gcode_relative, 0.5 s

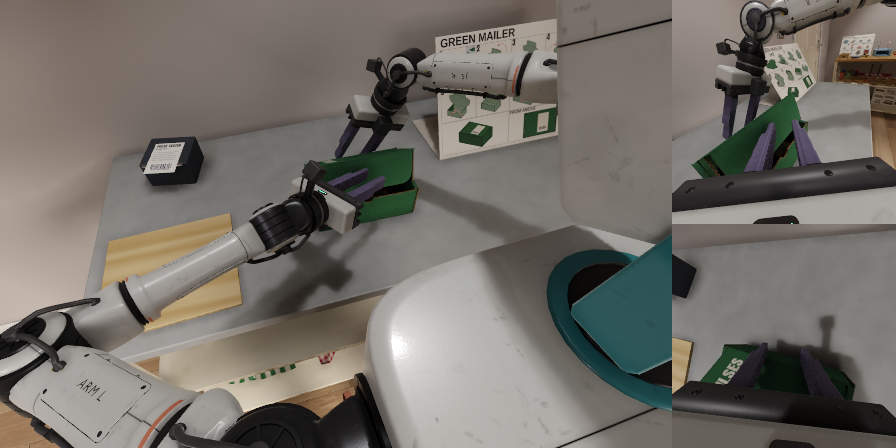R 666 -16 75, 25 33 -91, 3 -94 -34, 61. L 498 -1 147, 50 -81 -31, -84 -54 5, 30. Base. Camera 43 195 624, 60 -16 -78, -29 -96 -3

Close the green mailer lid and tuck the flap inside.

T2 G91 G1 X-7.4 Y1.0 Z-40.0 A-1.0 B-18.0 C0.0 S30.2
